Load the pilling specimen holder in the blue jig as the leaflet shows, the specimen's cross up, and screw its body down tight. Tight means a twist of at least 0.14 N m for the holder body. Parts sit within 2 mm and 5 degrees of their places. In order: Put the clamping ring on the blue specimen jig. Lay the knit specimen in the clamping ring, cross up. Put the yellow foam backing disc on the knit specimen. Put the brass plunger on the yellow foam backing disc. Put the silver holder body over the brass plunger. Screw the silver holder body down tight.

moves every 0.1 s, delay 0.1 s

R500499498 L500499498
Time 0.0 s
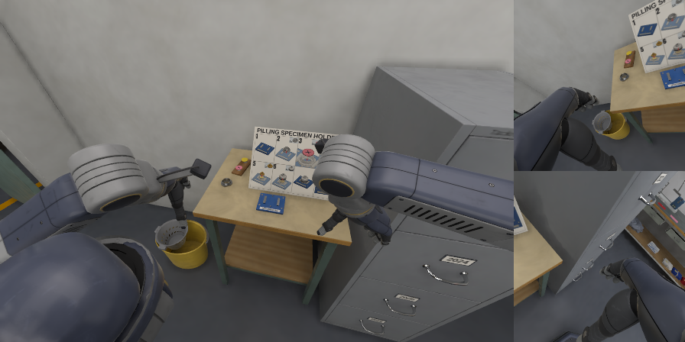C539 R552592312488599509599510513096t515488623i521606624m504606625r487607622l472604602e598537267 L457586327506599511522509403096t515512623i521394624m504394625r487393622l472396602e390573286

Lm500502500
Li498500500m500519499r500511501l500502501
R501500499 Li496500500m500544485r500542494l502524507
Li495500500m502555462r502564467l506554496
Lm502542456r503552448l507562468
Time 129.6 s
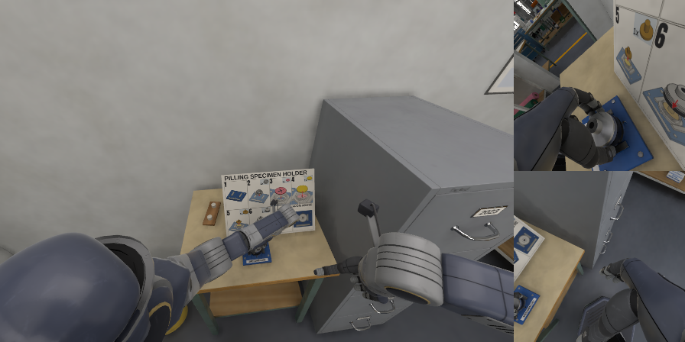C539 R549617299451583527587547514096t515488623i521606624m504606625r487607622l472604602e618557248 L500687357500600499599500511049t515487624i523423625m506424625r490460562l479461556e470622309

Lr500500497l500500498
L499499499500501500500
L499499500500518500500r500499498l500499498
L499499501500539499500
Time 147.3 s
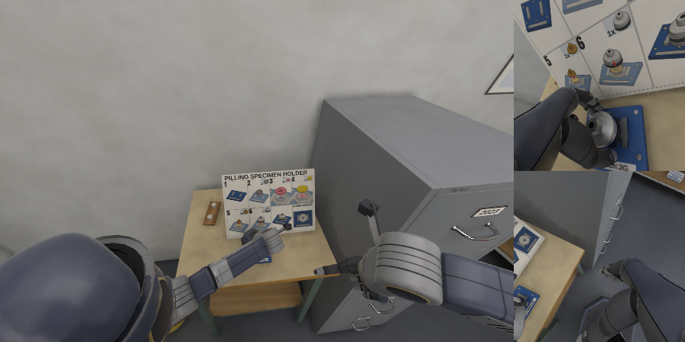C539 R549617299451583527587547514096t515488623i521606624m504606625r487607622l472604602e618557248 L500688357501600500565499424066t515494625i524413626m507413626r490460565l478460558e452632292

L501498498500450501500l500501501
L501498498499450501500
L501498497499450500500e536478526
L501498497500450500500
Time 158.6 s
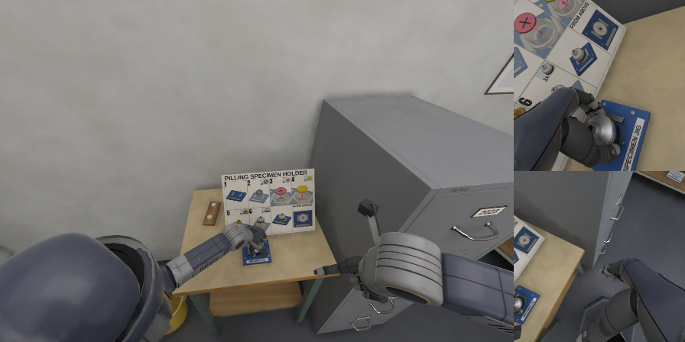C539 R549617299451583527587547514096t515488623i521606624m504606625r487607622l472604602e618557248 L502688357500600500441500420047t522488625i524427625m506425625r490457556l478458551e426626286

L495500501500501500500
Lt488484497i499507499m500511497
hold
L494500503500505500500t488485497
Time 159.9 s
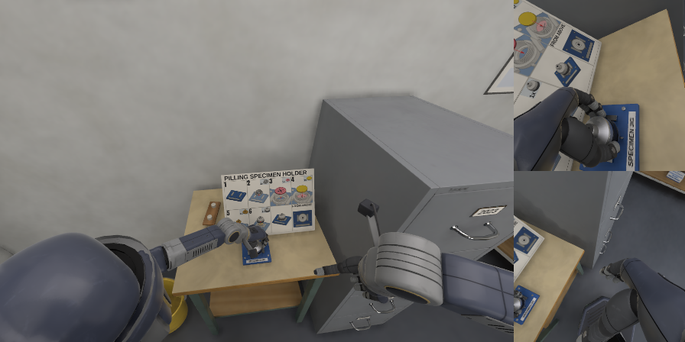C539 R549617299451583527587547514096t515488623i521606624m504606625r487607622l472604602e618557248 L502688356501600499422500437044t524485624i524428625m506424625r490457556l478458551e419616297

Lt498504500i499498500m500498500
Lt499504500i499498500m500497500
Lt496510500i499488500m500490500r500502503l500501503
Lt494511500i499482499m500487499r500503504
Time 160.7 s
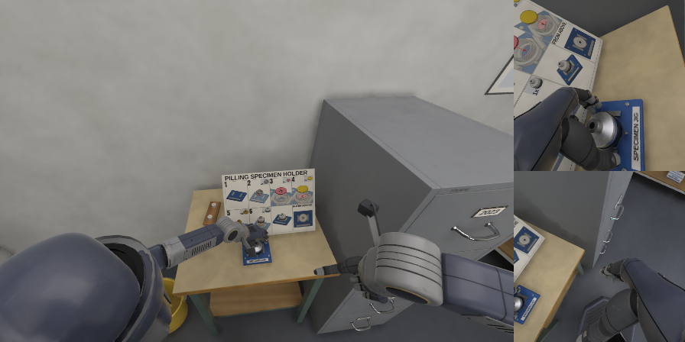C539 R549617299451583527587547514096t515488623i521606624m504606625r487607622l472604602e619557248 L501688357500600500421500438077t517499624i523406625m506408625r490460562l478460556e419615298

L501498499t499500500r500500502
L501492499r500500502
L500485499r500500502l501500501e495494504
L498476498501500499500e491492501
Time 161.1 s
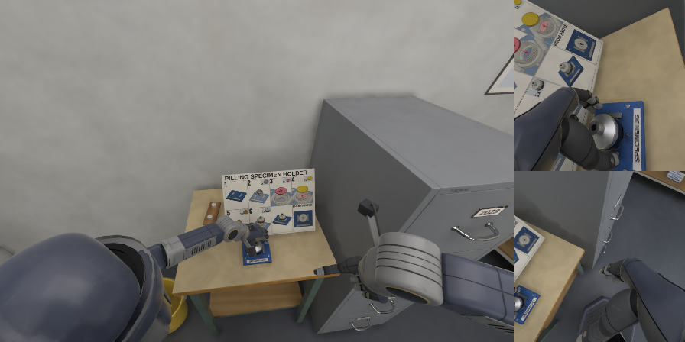C539 R549617299451583527587547514096t515488623i521606624m504606625r487607622l472604602e619557248 L501686357500600500422500438076t515499624i524408625m506408626r490460564l478460558e419615298

L497468497503499499500e489492497
L494464496505498498500r500500501l500501501e487494490
L491465495506498497500e485496484
L489466494508498496500
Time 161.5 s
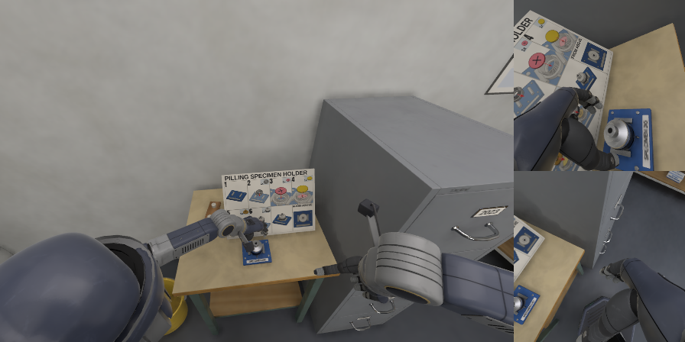C539 R549617299451583527587547514096t515488623i521606624m504606625r487607622l472604602e619557248 L499672356503600505423505437076t515499624i524408625m506408626r490460566l479461559e414612296

L488466494509498496500
L489469495508498497500
L491475496506498498500
L495485497503499499500
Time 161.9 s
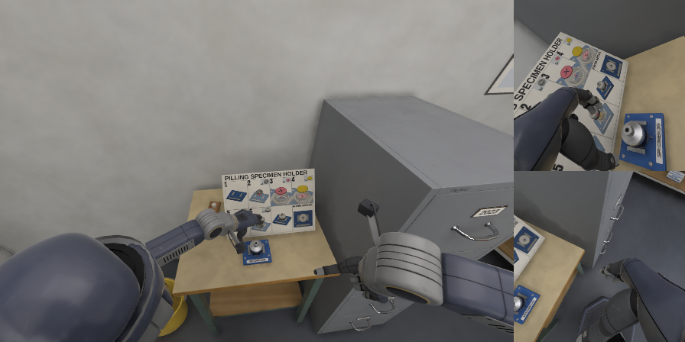C539 R549617299451583527587547514096t515488623i521606624m504606625r487607622l472604602e619557248 L495658355508598518425517436076t515499624i524408625m506408626r490460566l478461560e407611286

hold
hold
hold
L500499499
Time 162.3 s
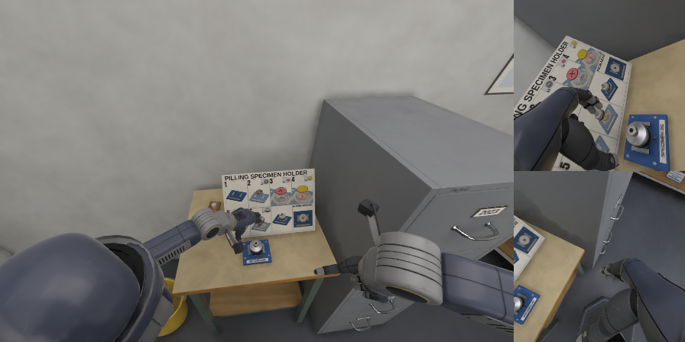C539 R549617299451583527587547514096t515488623i521606624m504606625r487607622l472604602e619557248 L494656355508598519426519436076t515499624i524408625m506408626r490460566l478461560e406610283

hold
hold
hold
hold
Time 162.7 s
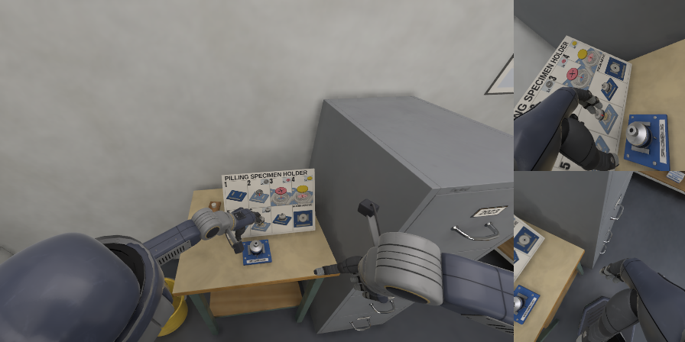C539 R549617299451583527587547514096t515488623i521606624m504606625r487607622l472604602e619557248 L494656355508598519426519436076t515499624i524408625m506408626r490460566l478461560e406610283

hold
hold
hold
hold
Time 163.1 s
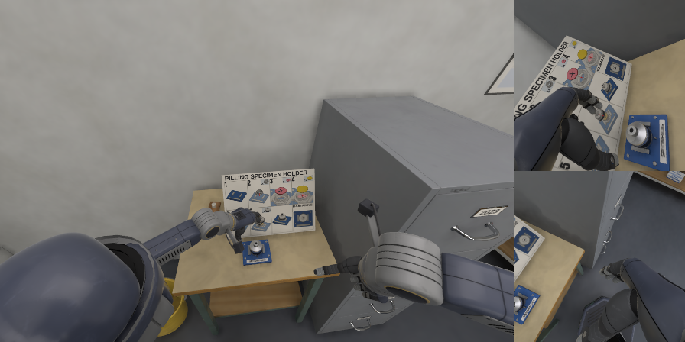C539 R549617299451583527587547514096t515488623i521606624m504606625r487607622l472604602e619557248 L494656355508598519426519436076t515499624i524408625m506408626r490460566l478461560e406610283

done
